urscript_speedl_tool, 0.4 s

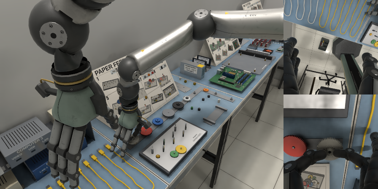R -67 592 586, -1 100 -1, -62 -2 -79, 11, tips 0 -17 129, 23 83 143, 0 12 131, -23 92 138. L -115 305 285, 0 100 0, 49 0 87, 126, tips 0 76 145, 23 -74 147, 0 -74 147, -23 -74 147. Base. Camera 1426, -3 55 84, 100 5 0

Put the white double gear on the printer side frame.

speedl(in_tool([-0.003, 0.000, -0.010, 0.00, 0.00, 0.00]), a=5) # right
rq_move(255) # right
set_thumb([0.000, 0.000, 0.000]) # right
set_index([0.000, 0.000, 0.000]) # right
set_middle([0.000, 0.000, 0.000]) # right
set_ring([0.000, 0.000, 0.000]) # right
speedl(in_tool([0.000, 0.000, 0.000, 0.00, 0.00, 0.00]), a=5) # left
rq_move(0) # left
set_thumb([0.000, 0.000, 0.000]) # left
set_index([0.000, 0.000, 0.000]) # left
set_middle([0.000, 0.000, 0.000]) # left
set_ring([0.000, 0.000, 0.000]) # left
set_base([0.000, 0.000, 0.000])
